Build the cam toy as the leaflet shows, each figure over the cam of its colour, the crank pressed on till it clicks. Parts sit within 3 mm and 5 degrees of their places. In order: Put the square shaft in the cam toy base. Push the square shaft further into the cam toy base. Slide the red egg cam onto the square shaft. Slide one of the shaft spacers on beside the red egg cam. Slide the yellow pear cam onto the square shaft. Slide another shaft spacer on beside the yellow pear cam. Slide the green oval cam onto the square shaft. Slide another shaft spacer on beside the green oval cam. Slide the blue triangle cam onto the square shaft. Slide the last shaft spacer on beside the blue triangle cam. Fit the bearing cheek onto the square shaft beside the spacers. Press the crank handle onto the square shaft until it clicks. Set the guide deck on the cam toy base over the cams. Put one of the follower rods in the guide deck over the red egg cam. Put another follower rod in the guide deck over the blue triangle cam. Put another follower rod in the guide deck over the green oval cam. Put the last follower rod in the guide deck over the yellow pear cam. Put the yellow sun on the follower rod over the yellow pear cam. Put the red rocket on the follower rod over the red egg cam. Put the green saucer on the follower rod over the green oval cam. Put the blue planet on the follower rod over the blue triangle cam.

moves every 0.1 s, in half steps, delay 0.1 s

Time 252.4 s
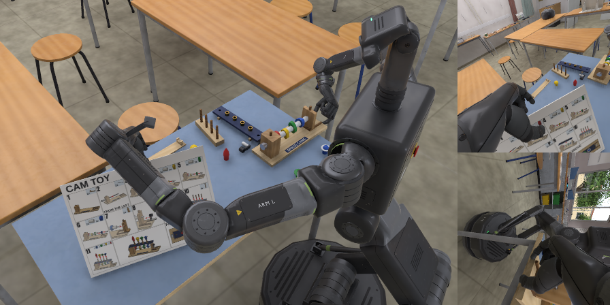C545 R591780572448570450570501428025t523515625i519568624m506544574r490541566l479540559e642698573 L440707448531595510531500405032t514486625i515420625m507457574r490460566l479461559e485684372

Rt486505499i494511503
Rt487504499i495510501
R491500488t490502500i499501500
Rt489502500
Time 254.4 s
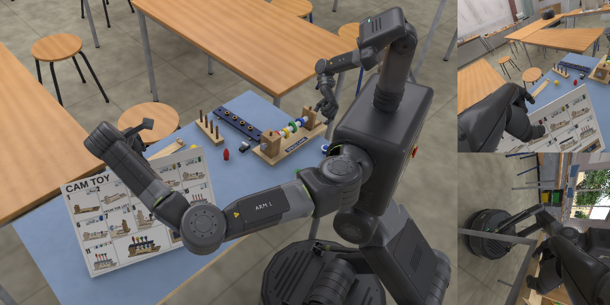C545 R592783575445566449568501427023t510521623i515575625m506543574r490541566l479540559e640701573 L439707447531594510531500405032t514486625i515420625m507457574r490460566l479461559e485684372

R489500490t501496501
R491496490t500496501
R491492488t499495501
R491490490
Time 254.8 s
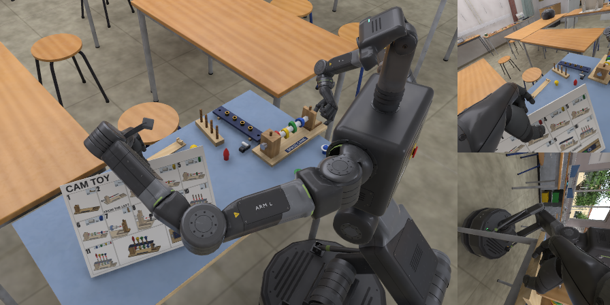C545 R591783573445566449568501427025t516519625i515575625m506543574r490541566l479540559e640701573 L439707447531594510531500405032t514486625i515420625m507457574r490460566l479461559e485684372

R487492489
R484492487
R482492486t494498500
R482492486i497502500
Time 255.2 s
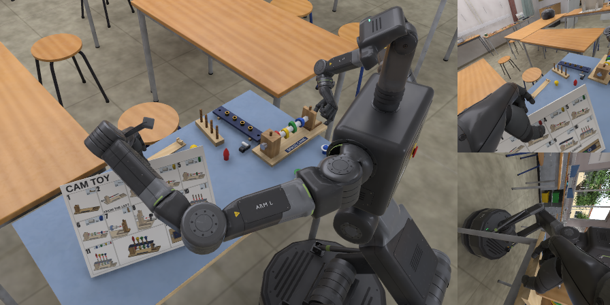C545 R591783573445566449568501427026t518518625i517574625m506543574r490541566l479540559e641700573 L439707447531594510531500405032t514486625i515420625m507457574r490460566l479461559e485684372

Rt493499499
Rt492499499
Ri496502500
Rt493500500
R493492496t497506499i499496499m500500499r500500499
R503490505t498512498i500490498m500500497r500500497l500500497
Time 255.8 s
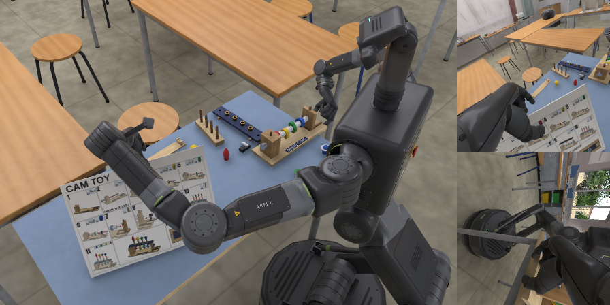C545 R591783573446567449569501427026t518518624i516574625m506543574r490541566l479540559e641700573 L439707447531594510531500405032t514486625i515420625m507457574r490460566l479461559e485684372

R517490516t498515498i500486498l501500497
R524492523t498509499i500491499m500500497r500500497
R523498517t499491502i499509502m500500502r500500502l500500502
Rr500500502l500500502
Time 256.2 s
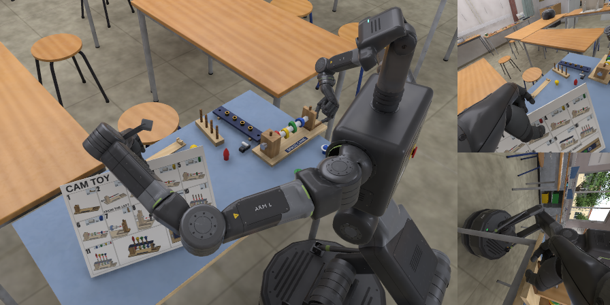C545 R593781576445566449569501427007t516531623i516563623m507543571r490540563l479540556e640700572 L439707446532594510531500405032t514486625i515420625m507457574r490460566l479461559e485684371

hold
Rm500500501r500500502l500500501
hold
hold
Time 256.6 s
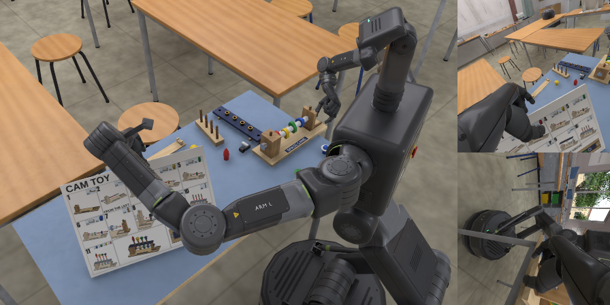C545 R595782577445565449569501427024t515519625i515574626m506543574r490540565l479539559e640701572 L439707447531594510531500405032t514486625i515420625m507457574r490460566l479461559e485684372

R506500509503492514500t500501500i500499500l500500501
R511502518504484526500
R514502521506480532500
R512502522506480533500
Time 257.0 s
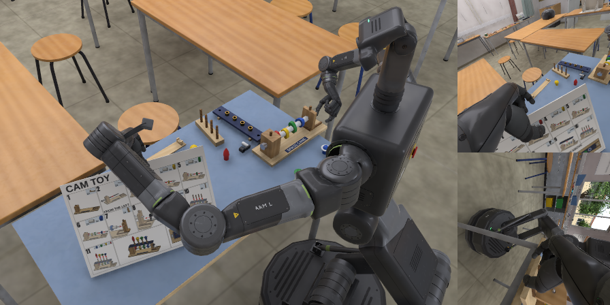C545 R596782579441560446573511433024t515520625i515574626m507543574r490540566l478539560e640701572 L439707447531594510531500405032t514486625i515420625m507457574r490460566l479461559e485684372

R514500523506480533500
R514500521506480533500
R514502521506480533500
R511504520506480533500
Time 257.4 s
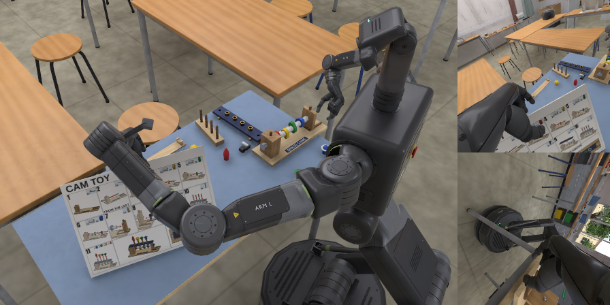C545 R599782584436547439577532444023t515520625i515574626m507543574r490540566l478539560e639703572 L439707447531594510531500405032t514486625i515420625m507457574r490460566l479461559e485684372

R509502518506480533500
R506502517508480531500
R503502514508480531500
R502500510506480533500
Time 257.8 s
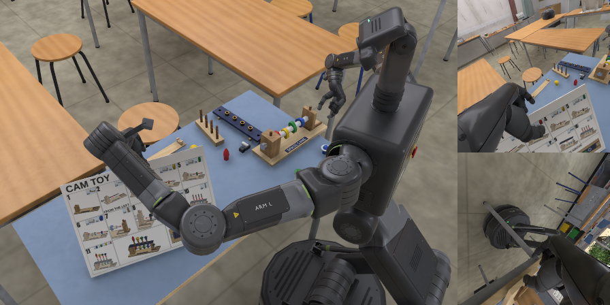C545 R600782587436535431574552458023t515520625i515574626m507543574r490540566l478539560e637706572 L439707447531594510531500405032t514486625i515420625m507457574r490460566l479461559e485684372

R500500506506480533500
R497500505506480533500
R496500501506480532500
R495500497506480532500
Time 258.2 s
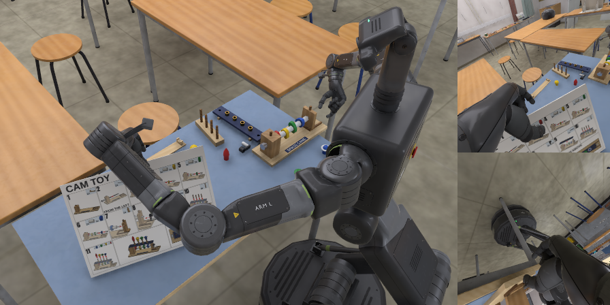C545 R600782589440523424565570470023t515520625i515574626m507543574r490540566l478539560e634709571 L439707447531594510531500405032t514486625i515420625m507457574r490460566l479461559e485684372

R492502494506480533500
R492502494508482533500
R489500490506482533500
R486500487506480532500
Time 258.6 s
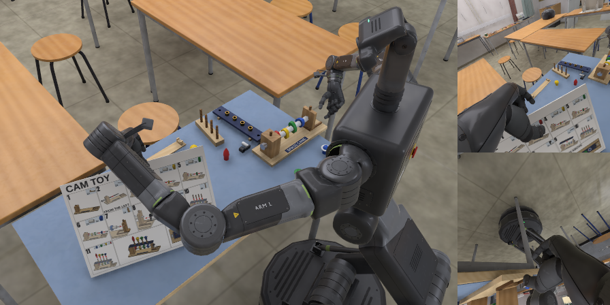C545 R599783587447513416549585482023t515520625i515574626m507543574r490540566l478539560e633711571 L439707447531594510531500405032t514486625i515420625m507457574r490460566l479461559e485684372

R485500483506480532500
R483500482506480533500
R483498482506480533500
R483500482506480532500e498496500
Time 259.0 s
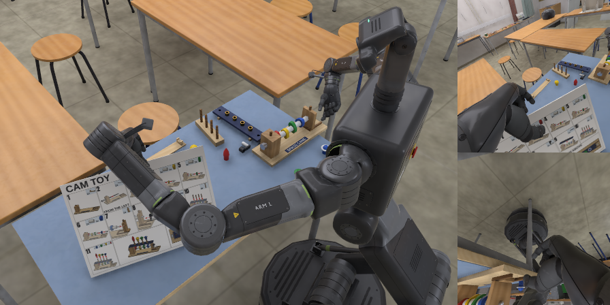C545 R596783584458505410530595492023t515520625i515574626m507543574r490540566l478539560e634712570 L439707447532594510531500405032t514486625i515420625m507457574r490460566l479461559e485684372

R483498482506480532500
R483498482506480533500
R483498480505482530500
R484500477506486523500
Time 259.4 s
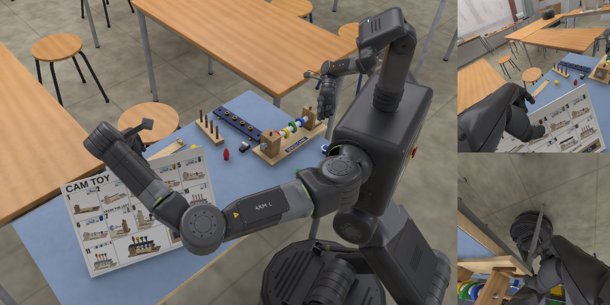C545 R593783580471501404507600498023t515520625i515574626m507543574r490540566l478539560e634712570 L439707447532594510531500405032t514486625i515420625m507457574r490460566l479461559e485684372

R487500472504492516500
R490498469
R490498469
R493496471
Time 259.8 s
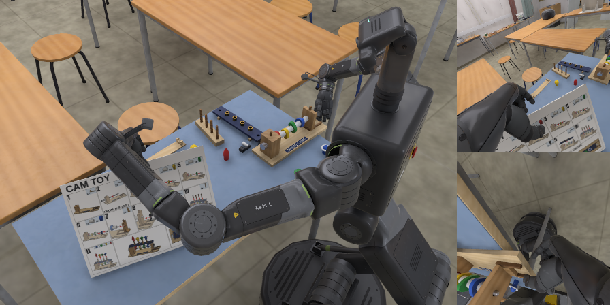C545 R591783574476500403498600500023t515520625i515574626m507543574r490540566l478539560e637711570 L439707447532594510531500405032t514486625i515420625m507457574r490460566l479461559e484684372

R495498481
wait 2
R502498500
hold
R500496500t500507500i500494500
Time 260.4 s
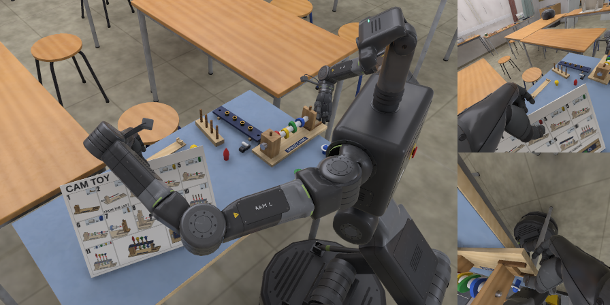C545 R590783571476500403498600501023t515520625i515574626m507543574r490540566l478539560e639709570 L439707447532594510531500405032t514486625i515420625m507457574r490460566l479461559e485684372

R498494499t500513500i500488500
R498494499t500513500i500487500
Rt500504499i500495499
Rt501515495i502486495m500500498r500500498l501500498
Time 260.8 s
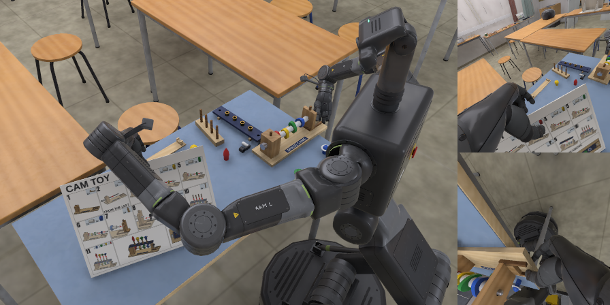C545 R589783571476500403498600501006t515532625i515562626m507543574r490540566l478539560e639709570 L439707447531594510531500405032t514486625i515420625m507457574r490460566l479461559e485684372

Rt500503499i501497499m499500500r500499500l501500500
Rt501514496i502487496m500500499r500500498l500500499
Rt502525490i504476490m500500497r500500497l500500497
R500496498t504532485i506470485l500500497
R500490498m500500497r500500497
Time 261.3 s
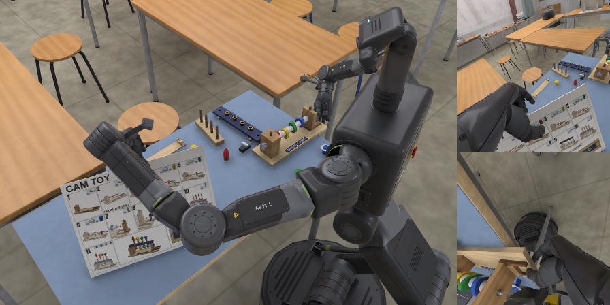C545 R589783571476500403498600501001t515534624i517558624m506544572r490540564l479539558e639709570 L439707447531594510531500405032t514486625i515420625m507457574r490460566l479461559e485684372

R498488499m500500497r500500497l501501498
R495488495m500500497l501501498
R492490492t504530486m500500497r500500497l501501498
R489492488t504529486m500500497l500500498
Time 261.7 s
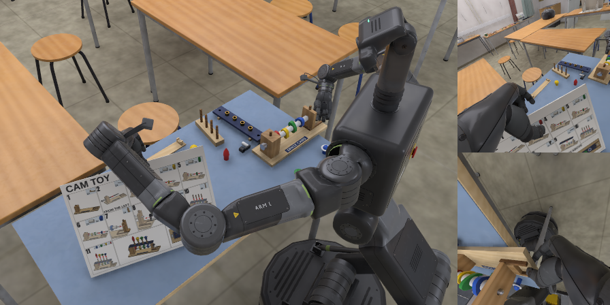C545 R589781571476500403499600501000t515536624i516558625m506544568r490540560l479540555e640708570 L439707447531594510531500405032t514486625i515420625m507457574r490460566l479461559e485684372

R489494488t504529487m500500497r500501497l500500498
Rt504528487i506472486m500500497l500500498
hold
Rt504527488m500501498r500501499l500501499
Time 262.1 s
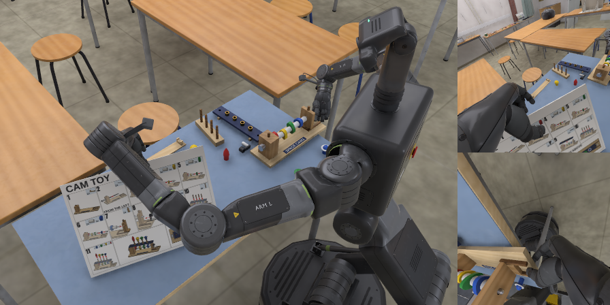C545 R587781570476500403499600501000t515536624i516558625m507544564r490541557l479540552e641707570 L439707447531594510531500405032t514486625i515420625m507457574r490460566l479461559e485684372

Ri505473487
R499496496r499501499
R494496491r499501499
R488496486t503526489r499502499
R483496484
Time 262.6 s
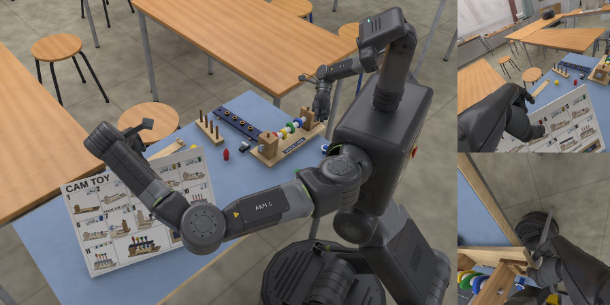C545 R587781569476500403499600501001t516536624i517558625m507545563r490542556l478541551e641707570 L439707447531594510531500405032t514486625i515420625m507457574r490460566l479461559e485684372

R483496484
R484496485
R486498487t503525489i504474488
R491502490
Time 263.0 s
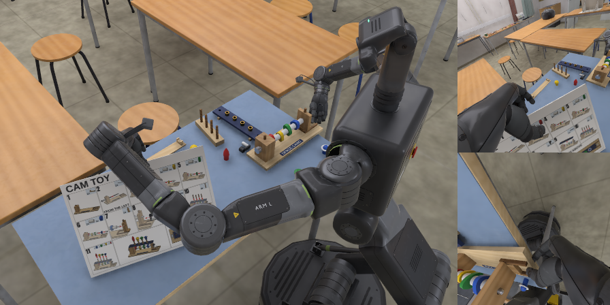C545 R584781566476500403499600501001t516536624i517558625m507545563r489543556l478541551e640707570 L439707447531594510531500405032t514486625i515420625m507457574r490460566l479461559e485684372

R497504495
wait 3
Rt502514495i502487495
R500502498t500501500i500499500
Rt500499500i500501500
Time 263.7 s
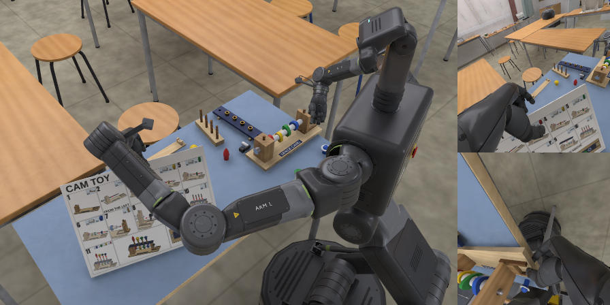C545 R583781566476500403498600501001t516534624i517557625m507545563r489543556l478541551e640708570 L439707447531594510531500405032t514486625i515420625m507457574r490460566l479461559e485684372

Rt500499500i500501500
Rt500498500i500501500
Rt500497500i500502500
Rt500494500i500507500m500499504r500498504l500499502
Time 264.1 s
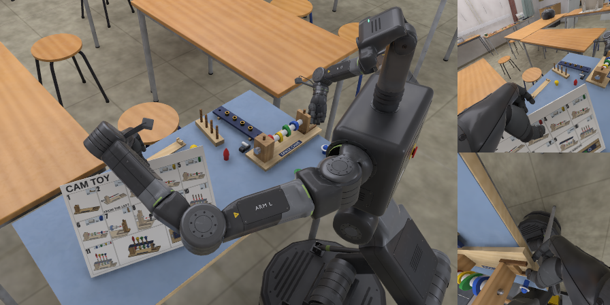C545 R583782566476500403498600501005t516532624i516560625m507545563r489543556l478541551e640708570 L439707447531594510531500405032t514486625i515420625m507457574r490460566l479461559e485684372

Ri499509500r500499503l501498505
Ri499510500m500499508r500498507l500499504
Ri498508500r500500504
R504500501i499506500r500500504l500500502
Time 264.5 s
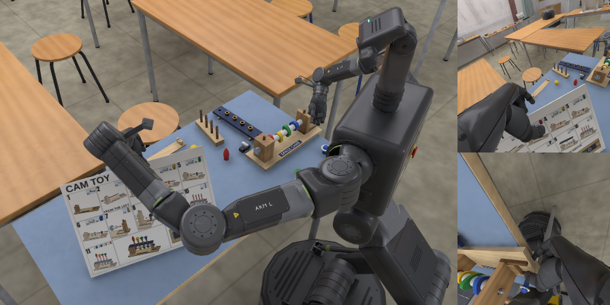C545 R583782566476500403498600501014t516527624i515568625m507543569r490541561l478540555e640708570 L439707447531594510531500405032t514486625i515420625m507457574r490460566l479461559e485684372

R510500508i499503501m500500502r500500502
R516500515i500498501m500500502r500500502
R521498517i500495500m500500502l501500502
R516486515m499500502r500500502
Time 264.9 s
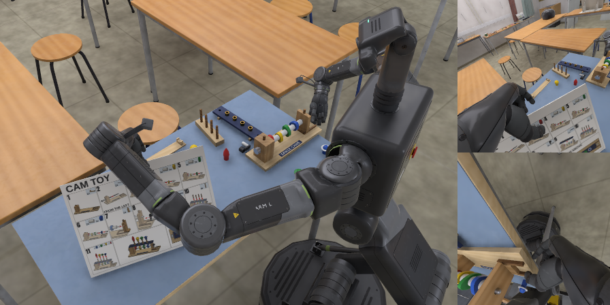C545 R585782568476500403498600501016t515527624i514571626m507543572r490541564l478540557e639708570 L439707447532594510531500405032t514486625i515420625m507457574r490460566l479461559e485684372

R508472506r500499501
R497468495r500499501l500499501
R488480486i500499500
R483492484
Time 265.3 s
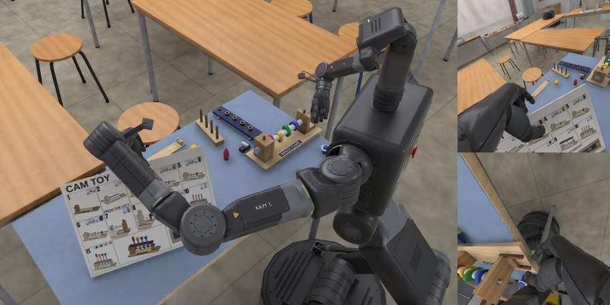C545 R586777569475500403499600501014t515527624i515569625m506543574r490540566l478539559e642706571 L439707447531594510531500405032t514486625i515420625m507457574r490460566l479461559e485684372

R481496480
R483496484i501498500
hold
R495498495i501497500
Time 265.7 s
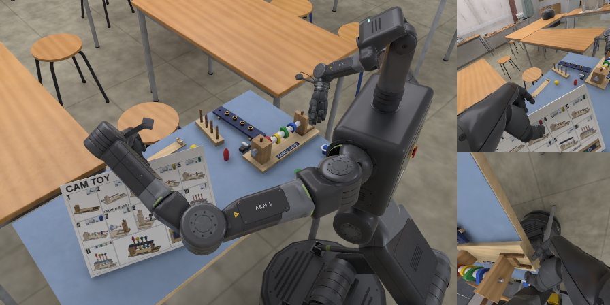C545 R583777566476500403499600501014t515527624i515569625m506543574r490540566l478539559e642705571 L439707447531594510531500405032t514486625i515420625m507457574r490460566l479461559e485684372

hold
Ri501496500
hold
R500494500t499495500i500501500
R512480514502500500500t499490500i500508500
R520460530505500497500t499485501i500516500
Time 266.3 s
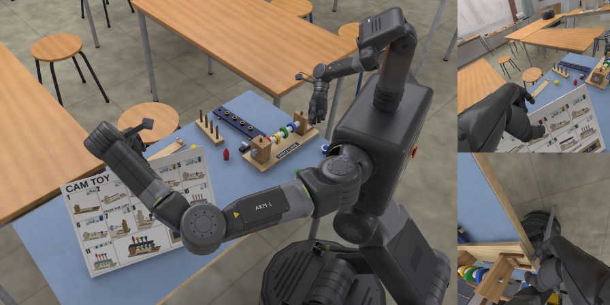C545 R583777566476500403499600501015t515526624i515568626m506543574r490540566l478539559e642705571 L439707447531594510531500405032t514486625i515420625m507457574r490460566l479461559e485684372

R511438536516502488500t500487500i500515499
R489426532524504482500i500508500
R470428520528504479500
R456440505527504477500
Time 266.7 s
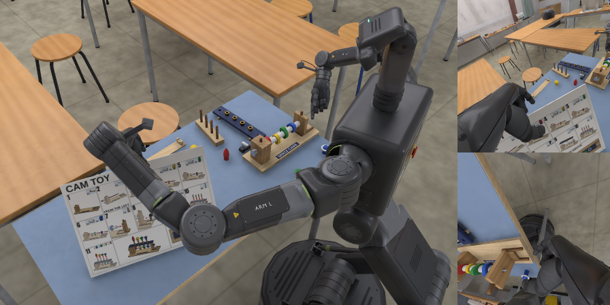C545 R584766573475512404506599511038t515510624i515584625m506543574r490540566l478539559e646697572 L439707447531594510531500405032t514486625i515420625m507457574r490460566l479461559e485684372

R444458489529504476500
R435472479529504476500
R426482469529504476500
R420486462529504476500e444502514
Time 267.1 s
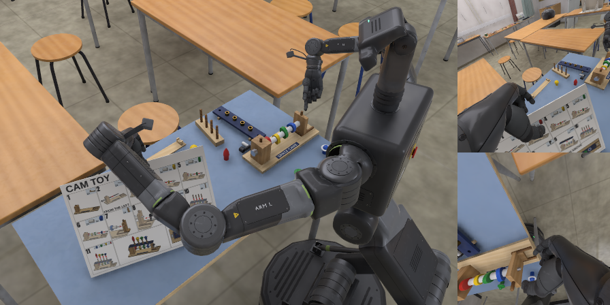C545 R573758572476536410524592530039t515509624i515584626m506543574r490540566l478539559e645693573 L439707447531594510531500405032t514486625i515420625m507457574r490460566l479461559e485684372

R419492456530504478500
R420496454530506478500
R422498454527506477500
R422496454527506477500
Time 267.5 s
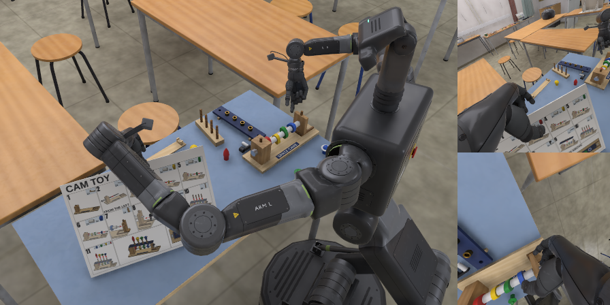C545 R556757564481558420539579548039t515509624i515584626m506543574r490540566l478539559e632695575 L439707447531594510531500405032t514486625i515420625m507457574r490460566l479461559e485684372

R424498453529504476500
R426502451529504476500
R427508448529504476500
R431514445529504476500
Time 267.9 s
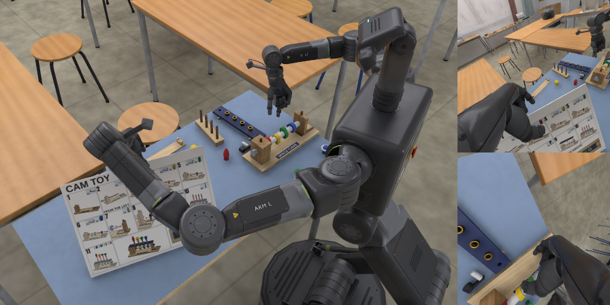C545 R540758555490575435553560560039t515509624i515584626m506543574r490540566l478539559e609697575 L439707447531594510531500405032t514486625i515420625m507457574r490460566l479461559e485684372

R430518443530504478500e376498457
R432522443530504478500e371482446
R436526442530504478500e370472434
R438532441529506476500e369476415
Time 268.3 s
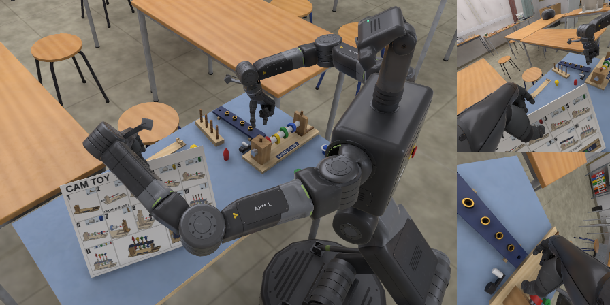C545 R526763544503588452563536569039t515509624i515584626m506543574r490540566l478539559e583696566 L439707447532594510531500405032t514486625i515420625m507457574r490460566l479461559e485683371

R438532441529506476500e375488395
R441528447526504481500e391502387
R465516468516502490500
R491504490505500497500
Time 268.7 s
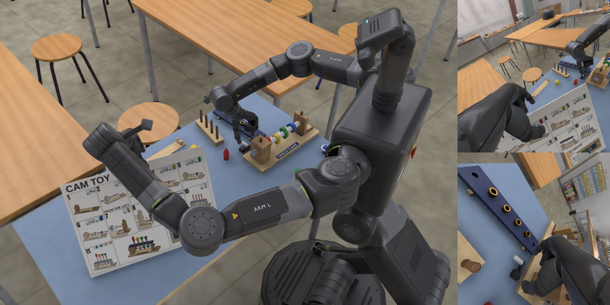C545 R512770532517594470569510571039t515509624i515584626m506543574r490540566l478539559e558694546 L438708446532594510531500405032t514486625i515420625m507457574r490460566l479461559e485684371

R504500501
hold
hold
hold
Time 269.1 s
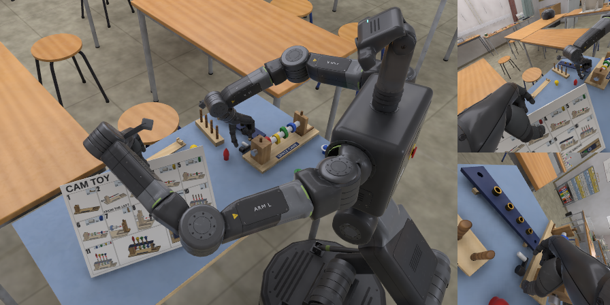C545 R511771531518594472570507571039t515509624i515584626m506543574r490540566l478539559e556694543 L439707447531594510531500405032t514486625i515420625m507457574r490460566l479461559e485683371

R500514500495498495500
R502532501492498492500
R502538501492498494500
R502530501497498497500
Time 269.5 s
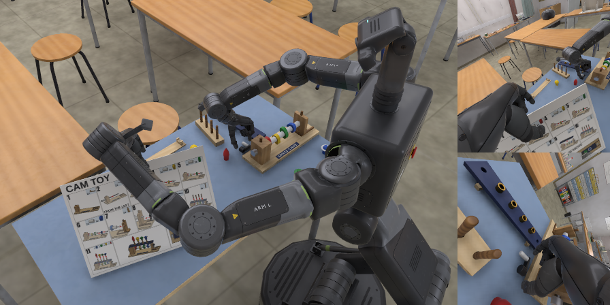C545 R511774531521593470569507572039t515509624i515584626m506543574r490540566l478539559e555697540 L439707446532594510531500405032t514486625i515420625m507457574r490460566l479461559e485684371

R502522501
R504518501500500500500
R504510501
hold
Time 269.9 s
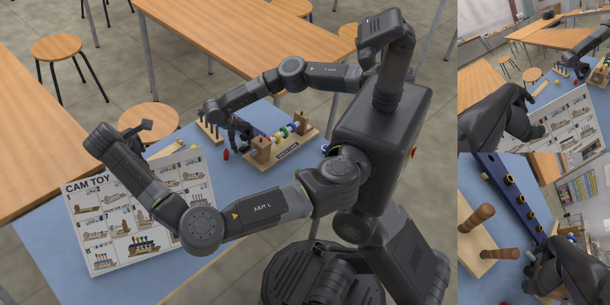C545 R511780531523592468569507572039t515509624i515584626m506543574r490540566l478539559e554701537 L439707447532594510531500405032t514486625i515420625m507457574r490460566l479461559e485683371

hold
R504504499t500506500i500496499
R503506497i500491499
Rt500506500i500495500
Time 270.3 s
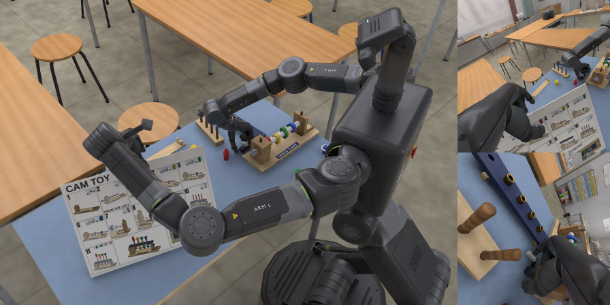C545 R511780531523592469569507572036t515512624i514583625m506543574r490540566l478539559e554701537 L439707447532594510531500405032t514486625i515420625m507457574r490460566l479461559e485683371

Rt500504500i501495500
Rt500503500i501494500
Rt500503500i501495500
R501500498i501495500
R501496496
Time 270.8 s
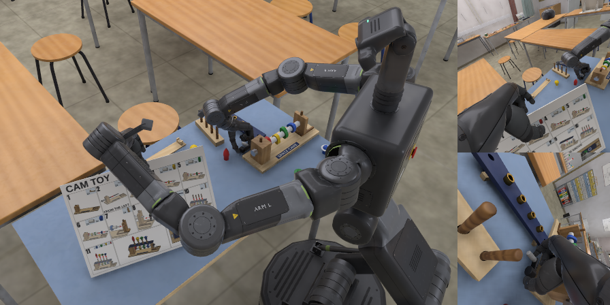C545 R511780531524592469569506572029t515517624i514580625m506543574r490540566l478539559e553701536 L439707447532594510531500405032t514486625i515420625m507457574r490460566l479461559e485684372

R501488498t500499500i501499500
R504476499t501511498i502490499m501500499r500500499l501500499
R504458501t502524495i502478496m501500497r500500497l501501497
R504448499t503532491i503470492
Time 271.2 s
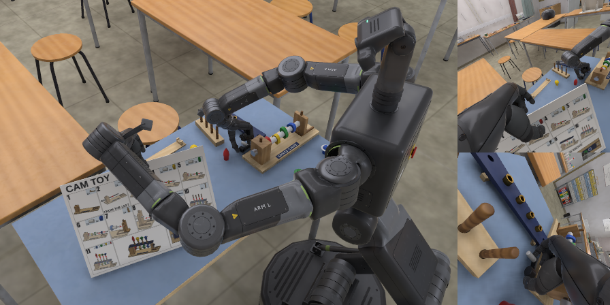C545 R511778531523592469569507572028t515518624i515578625m506543574r490540566l478539559e554700538 L439708447532594510531500405032t514486625i515420625m507457574r490460566l479461559e485684371

R502462500m500500497r500500497l501500497
R502484500t503531491i505470492m500500497r500500497l501500498
Rt502528492i505472493m500500497l500500498
Rt502524494i504475495m500500497r500500497l500500498
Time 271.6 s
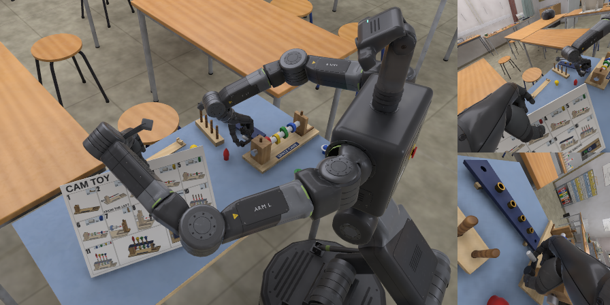C545 R511771531523592469569507572025t515521624i514577625m507543570r490540562l479539555e555696541 L439707446532594510531500405032t514486625i515420625m507457574r490460566l479461559e485683371

Rt502520495i502479496m500500497l500500498
Rt501517496i501482497m500500497r500501497l500501498
R504498501t501515497i501485497m500500497l500501498
Rt501513498i501486498r500501498
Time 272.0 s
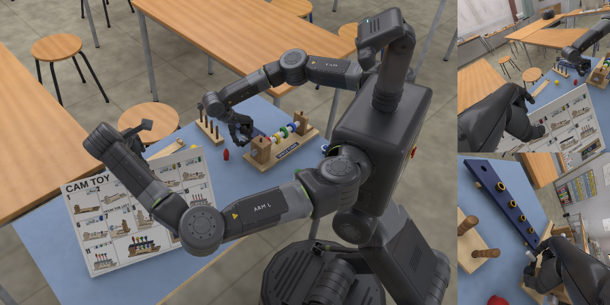C545 R511771531523592468569507572025t515520624i515577625m507543566r490540559l479540553e554696540 L439707447532594510531500405032t514486625i515420625m507457574r490460566l479461559e485684371

R504498501t501512498i502487498m500501498r500501498l500501499
Rt501514497
Rt501515497i501486498m500501499r500501499l500501499
Rt501518496i501483497r500502499
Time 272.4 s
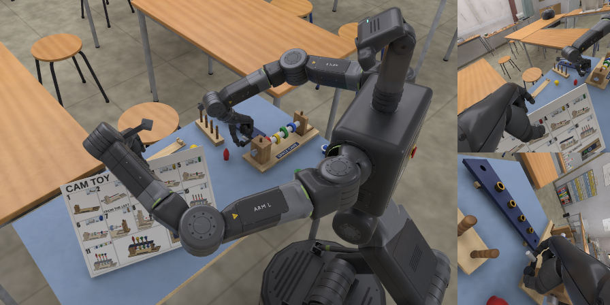C545 R512771531523592468569507572026t515519624i515577625m507544563r490542556l478541551e555696541 L439707447532594510531500405032t514486625i515420625m507457574r490460566l479461559e485683371

Rt502521495i502479496
R516494513500508500500 L522494515496494499500t501495499i500505500
R538488530499522502500i503480496 L554490542488486495500
R557482546499534502500t501519496i502481497e550480568 L582484564483480492500t501495500i500505500
